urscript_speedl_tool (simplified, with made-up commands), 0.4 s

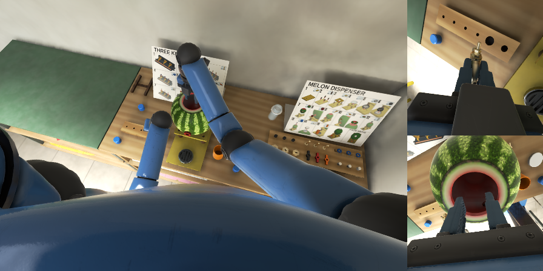R -47 648 463, 0 100 1, 89 0 -46, 36. L -249 801 380, -42 88 23, 90 43 -1, 15. Base. Camera 962, 0 91 40, 100 0 0

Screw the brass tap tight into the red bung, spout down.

right: speedl(in_tool([0.000, 0.000, 0.000, 0.00, 0.00, 0.00]), a=5)
right: rq_move(158)
left: speedl(in_tool([-0.111, 0.044, -0.066, 0.54, 1.12, -0.32]), a=5)
left: rq_move(230)
set_base([0.000, 0.000, 0.000])
